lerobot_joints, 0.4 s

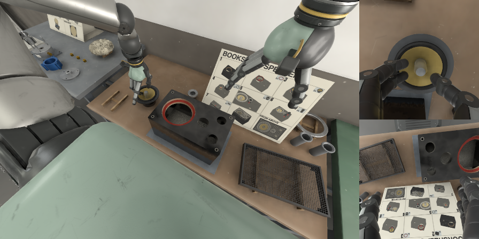R joints 138 15 -97 105 -84 46 90, 410 -14 353, 0 0 -100, 0 100 0, 126, tips 0 -75 145, 23 74 147, 0 74 147, -23 74 147. L joints -26 123 9 117 -58 16 -47, 427 439 105, 0 0 -100, 100 2 0, 36, tips 0 28 145, 23 -26 146, 0 -26 147, -23 -103 129. Torso joints 655. Base. Camera 112 38 587, 45 27 -85, 52 -85 0
{"right_j1.pos": 137.5, "right_j2.pos": 14.7, "right_j3.pos": -96.8, "right_j4.pos": 104.5, "right_j5.pos": -83.7, "right_j6.pos": 45.7, "right_j7.pos": 89.6, "right_grip.pos": 100, "right_thumb_x.pos": 0.0, "right_thumb_y.pos": -75.3, "right_thumb_z.pos": 145.1, "right_index_x.pos": 23.0, "right_index_y.pos": 73.6, "right_index_z.pos": 146.7, "right_middle_x.pos": 0.0, "right_middle_y.pos": 73.6, "right_middle_z.pos": 146.7, "right_ring_x.pos": -23.0, "right_ring_y.pos": 73.6, "right_ring_z.pos": 146.7, "left_j1.pos": -26.3, "left_j2.pos": 122.5, "left_j3.pos": 8.9, "left_j4.pos": 116.9, "left_j5.pos": -58.1, "left_j6.pos": 16.2, "left_j7.pos": -47.2, "left_grip.pos": 29, "left_thumb_x.pos": 0.0, "left_thumb_y.pos": 27.8, "left_thumb_z.pos": 145.4, "left_index_x.pos": 23.0, "left_index_y.pos": -25.9, "left_index_z.pos": 146.3, "left_middle_x.pos": 0.0, "left_middle_y.pos": -25.9, "left_middle_z.pos": 147.1, "left_ring_x.pos": -23.0, "left_ring_y.pos": -102.5, "left_ring_z.pos": 129.1, "t1.pos": 654.8, "forward.pos": 0.0, "left.pos": 0.0, "turn_left.pos": 0.0}

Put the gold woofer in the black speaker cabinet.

{"right_j1.pos": 137.5, "right_j2.pos": 14.6, "right_j3.pos": -96.8, "right_j4.pos": 104.5, "right_j5.pos": -83.7, "right_j6.pos": 45.7, "right_j7.pos": 89.6, "right_grip.pos": 100, "right_thumb_x.pos": 0.0, "right_thumb_y.pos": -75.3, "right_thumb_z.pos": 145.1, "right_index_x.pos": 23.0, "right_index_y.pos": 73.6, "right_index_z.pos": 146.8, "right_middle_x.pos": 0.0, "right_middle_y.pos": 73.6, "right_middle_z.pos": 146.8, "right_ring_x.pos": -23.0, "right_ring_y.pos": 73.6, "right_ring_z.pos": 146.8, "left_j1.pos": -27.8, "left_j2.pos": 122.5, "left_j3.pos": 9.2, "left_j4.pos": 116.6, "left_j5.pos": -57.2, "left_j6.pos": 15.4, "left_j7.pos": -46.9, "left_grip.pos": 28, "left_thumb_x.pos": 0.0, "left_thumb_y.pos": 27.7, "left_thumb_z.pos": 145.5, "left_index_x.pos": 23.0, "left_index_y.pos": -26.3, "left_index_z.pos": 146.4, "left_middle_x.pos": 0.0, "left_middle_y.pos": -25.7, "left_middle_z.pos": 147.1, "left_ring_x.pos": -23.0, "left_ring_y.pos": -102.0, "left_ring_z.pos": 129.5, "t1.pos": 654.8, "forward.pos": 0.0, "left.pos": 0.1, "turn_left.pos": 0.0}
